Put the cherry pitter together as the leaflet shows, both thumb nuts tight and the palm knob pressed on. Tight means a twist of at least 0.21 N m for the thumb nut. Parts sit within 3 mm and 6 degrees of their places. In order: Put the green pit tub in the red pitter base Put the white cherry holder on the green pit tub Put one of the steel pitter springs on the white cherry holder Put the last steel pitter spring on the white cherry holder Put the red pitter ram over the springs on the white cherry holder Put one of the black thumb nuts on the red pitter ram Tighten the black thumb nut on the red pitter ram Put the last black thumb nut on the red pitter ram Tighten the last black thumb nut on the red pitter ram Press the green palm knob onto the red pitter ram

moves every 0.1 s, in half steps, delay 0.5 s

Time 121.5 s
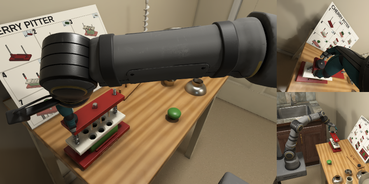C539 R467575322501600500441500580046t513510605i520568606m506569605e564522298

R500498503499396502500
R502498501496390502500
R502498501497382500500
R500498503497374500500
R499500504497368500500
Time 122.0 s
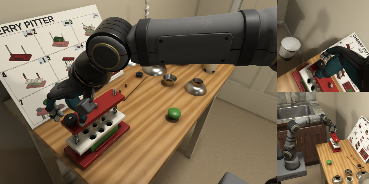C539 R468575322501600501402501519047t512510605i520568606m506569605e569523304

R501502506497372500500
R500504503498382499500t500503500i500497500m500497500
R502506501500420497500t500509500i500492500m500492500
R503506500500458497500t500512500i500488500m500488500
Rt500512500i500489500m500489500
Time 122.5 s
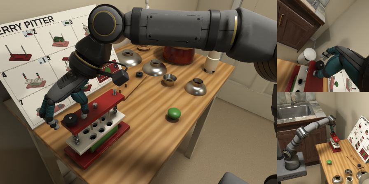C539 R468575323500600501420500441047t512510605i520569606m506569605e560537327

Rt501509498i499495499m500496499
Rt502519494i498493497m499494497
Rt503523492i498491497m499493496
Rt503528489i499489496m499490495
Rt504529488i499487496m500489496
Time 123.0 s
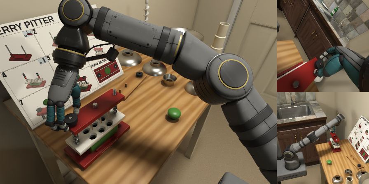C539 R467575324499600500470500405034t512516605i520562606m506562605e544549328

Rt505532486i498483495m500486495
Rt505532486m500486495
Rt505530487i498484495
Rt504527489i498486495m499489496
R501498498500520500500t504522493i499490497m500493498
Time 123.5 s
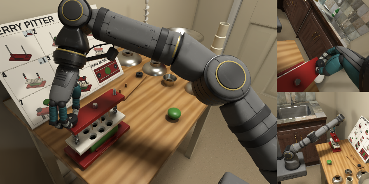C539 R468576324500600500471500404021t511522604i520556604m505556603e544550327

R500498500500558500500t503518495i499492498m500494499e570460519
R500498500500594500500t503516495i499493498m500495498
R500498500500618500500t503514496i499494498m500496498
R500498500500624500500t502512497i499495499m500497499
R500498500499620502500
R500498500499612502500t503516496i498494498m500496499
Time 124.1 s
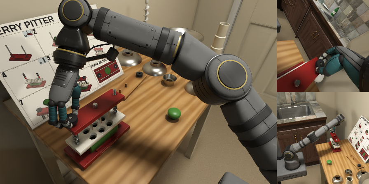C539 R468576324500600500461500408022t511521604i520555605m505555604e547548329

R500498500499604502500t503517496i498493498m500494498
R498498499500596500500t504519495i498491498m500492498
R498496499502588501500t504520494i499490497
R497496500502582501500
R500496500502580501500t504519495
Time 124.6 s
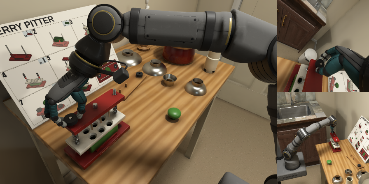C539 R468576323500600500405500468023t511521604i520555605m505556605e567530319

R500498500500580500500t504517496i499492498m499494498
R500498500500582500500t504516496
R500498500500586500500t504515496i498493498m499495498
R500498500500594500500t504513497i498494498
R500498500503604500500t503512497m500496498
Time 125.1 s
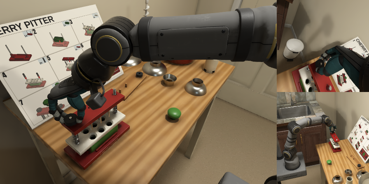C539 R468576323500600500405500531022t511521604i520555605m506555605e569522300

R500500500503612500500i499493498
R498500499503622500500t502514497i499491498m500495498
R497500500501630498500t502516496i499490498m500493498
R497500500501630498500t503517495i499490497e376578511
R500500500502626497500
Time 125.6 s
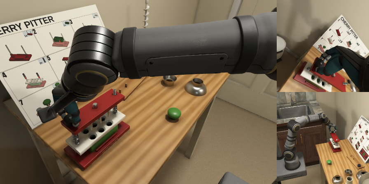C539 R468576323500600499442501582022t512521604i520556605m505556605e563523298

R501500498502600497500t503509498i499496499m500497499
R501500498502564497500t501500500i500501500m500500499
R500498500501508498500t501499500i500502500m500501500
R500498500500452500500t501498500i500502500m500502500
R500496500500406500500t501498500i500502500m500502500
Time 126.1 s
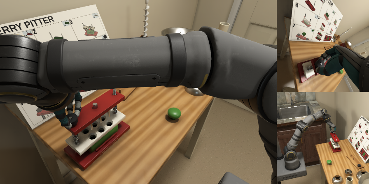C539 R467576323500600499519501598022t510521604i520555605m505556605e546531301

R502498501500378500500t501497500i500503500m500503500e616418508
R503498500500368500500t501492500i500508500m500509500
R503498500500366500500t501491500i500510500m500511500
R502498501500372500500t501493500m500508500
R499496502500378500500
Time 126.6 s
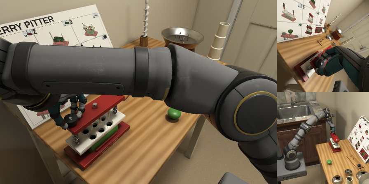C539 R466576323500600500529500596027t511519605i521558605m505558605e540535301

R498496503500386503500i499501500
R498496503500392503500
R498496503500398503500
R498496503499402502500e516508546
R497498500497402500500
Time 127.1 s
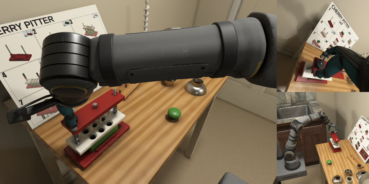C539 R467576322501600500441501581046t512510605i521568605m505569605e563523299

R499498502497398500500
R502498501497392500500
R503498502496386502500
R502498504496378502500
R500500503497372500500
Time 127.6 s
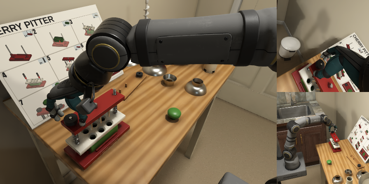C539 R468576323501600501402501519046t512510605i520568605m505569605e569523303

R500502503498370499500
R500504503500374500500
R500504503498400499500t500506500i500495500m500495500
R502506501498438499500t500512500i500489500m500489500
R502504501500474497500t500512500i500488500m501488500
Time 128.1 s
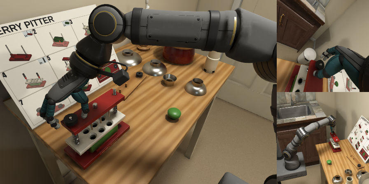C539 R468575323500600501414500448046t512510605i520568605m505569605e566532321

Rt501503500i500498500m500499500
Rt501514496i500493498m500494498
Rt503525491i499489496m499489495
Rt504535485i498482494m499482493
Rt504532486m500486495
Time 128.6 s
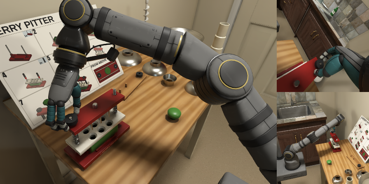C539 R468575324499600500471499404029t512518605i520560606m505560605e544550328

Ri498483494
Ri498483495
Rt504529488i498485496m499489496
Rt504526489i498486496m499490496
R501498498500506500500t503521493i498489497m500493498
R501498498500538500500t503518494i498491497m500494498
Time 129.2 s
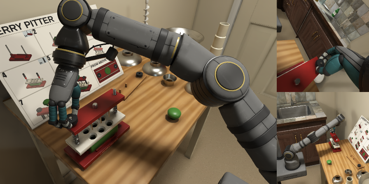C539 R468576324499600500471500404020t512523604i520557605m505555604e543550327

R502498497500576500500t503516495i498492498m500495499e593444518
R502498497500608500500t503514496i499493498m500496499
R501498498500622500500t503514496
R500498497499624502500t503515496
R500498497499618502500
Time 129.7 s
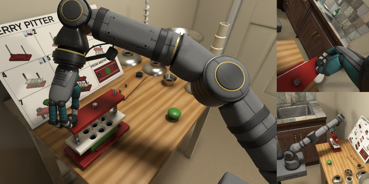C539 R468576324500600500469500405021t512523604i520556605m505556604e545549328

R500498497499608502500t504516495
R498498499499600502500t505517495i499493498m500495498
R498498499499592502500t505518495i499492498
R498496499500586500500t505520494m500494498
R498496499500582500500i498491498
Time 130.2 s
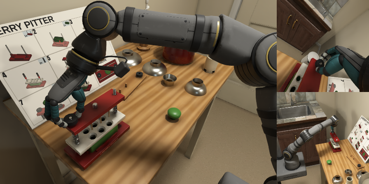C539 R468576324500600501412500453022t511522604i520556605m505556605e566532321

R498498499502580501500
R498498499502582501500
R498498499502584501500t505519494
R498498499500590500500
R498498499500598500500t505517495i499491498
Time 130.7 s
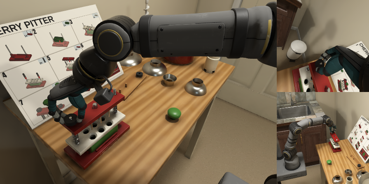C539 R468576323501600500402501520021t511522604i520556605m505556604e569522302

R498500499502608501500t505516495
R498500499503618500500i499492498m500495498
R498500499503626500500t505515496
R496500499501632498500
R497500500501628498500t504514496m500496498
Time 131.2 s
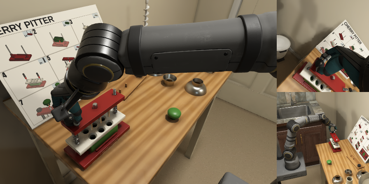C539 R468576323500600500426501567021t512523604i520557605m505556605e566522297

R498500499501616498500t503511497i499494498m500497499
R500500497501582498500t501504499i500498499m500499499
R500500500501540498500t500499500i500501500m500501500e458540499
R499500502501480498500t501498500i500501500
R499498502501428498500t501498500i500502500m500501500
